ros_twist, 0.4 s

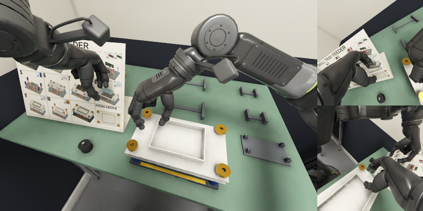R 379 22 152, -19 7 -98, -12 99 10, 35, tips 14 22 124, 24 72 126, 6 72 125, -10 41 61, -22 40 55. L 454 166 195, 1 -2 -100, -100 0 -1, 35, tips 15 -21 124, 24 -71 125, 6 -72 125, -10 -41 66, -22 -40 59. Base. Head 1 35. Camera 180 2 420, 69 1 -72, 1 -100 0

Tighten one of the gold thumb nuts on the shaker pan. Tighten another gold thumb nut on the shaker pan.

right_twist: {linear: {x: 0.117, y: -0.163, z: 0.025}, angular: {x: -0.14, y: -0.29, z: -0.32}}
right_gripper: {position: 0.036}
right_thumb: {thumb_x: 0.000, thumb_y: 0.000, thumb_z: 0.000}
right_index: {index_x: 0.000, index_y: 0.000, index_z: 0.000}
right_middle: {middle_x: 0.000, middle_y: 0.000, middle_z: 0.000}
right_ring: {ring_x: 0.000, ring_y: 0.000, ring_z: 0.003}
right_little: {little_x: -0.001, little_y: 0.001, little_z: 0.003}
left_twist: {linear: {x: 0.000, y: -0.001, z: 0.000}, angular: {x: 0.00, y: 0.00, z: 0.00}}
left_gripper: {position: 0.035}
left_thumb: {thumb_x: 0.000, thumb_y: 0.000, thumb_z: 0.000}
left_index: {index_x: 0.000, index_y: 0.000, index_z: 0.000}
left_middle: {middle_x: 0.000, middle_y: 0.000, middle_z: 0.000}
left_ring: {ring_x: 0.000, ring_y: 0.000, ring_z: 0.000}
left_little: {little_x: 0.000, little_y: 0.000, little_z: 0.000}
cmd_vel: {linear: {x: 0.000, y: 0.000}, angular: {z: 0.000}}
head: {pan: 0.00, tilt: 0.00}
